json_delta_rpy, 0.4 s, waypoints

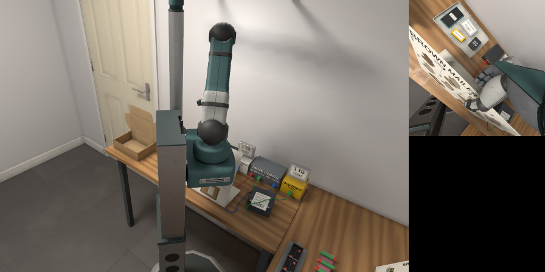R 118 326 283, -42 -48 -77, 54 56 -63, 47, tips 15 16 124, 21 78 126, 4 78 125. Base. Camera -130 -758 1005, 17 82 -54, 98 -17 6

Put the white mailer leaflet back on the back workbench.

{"arm": {"position": {"x": -13.3, "y": -21.0, "z": 70.9}, "rotation": {"roll": 0.1, "pitch": 0.0, "yaw": 1.5}, "grip": 0.68, "thumb": {"thumb_x": -0.2, "thumb_y": -11.0, "thumb_z": 0.0}, "index": {"index_x": 0.0, "index_y": 10.6, "index_z": 0.0}, "middle": {"middle_x": 0.0, "middle_y": 10.1, "middle_z": 0.0}}}
